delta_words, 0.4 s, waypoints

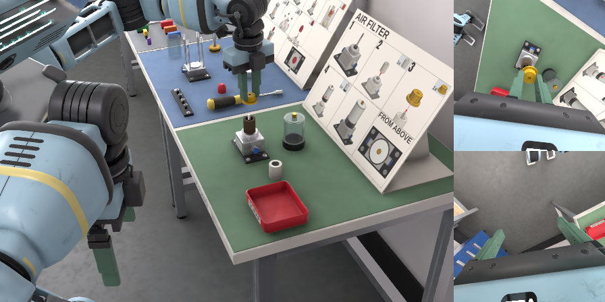R -170 511 520, 0 100 0, 2 0 100, 110. L 26 614 1114, 0 100 0, 85 0 52, 23. Base. Camera 774, -3 57 82, 100 5 0

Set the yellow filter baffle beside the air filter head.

R right 0 L right 30 down 86 away 95 cw 17 close 23 B500500500
